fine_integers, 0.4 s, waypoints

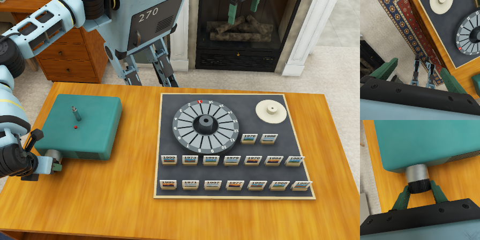R 341 -646 42, -28 28 -92, 71 70 0, 51. L 407 145 284, 0 0 -100, 0 -100 0, 110. Base. Camera 917 -599 818, -45 40 -80, 66 75 0
34067,-64633,4167,-10592,-25459,-2178,5107,40729,14501,28398,31410,22,-1,11000,0,0,0

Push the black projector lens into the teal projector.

33993,-64505,4169,-10505,-25474,-2216,7307,40728,14509,28397,31409,22,-1,11000,-2,16,-1
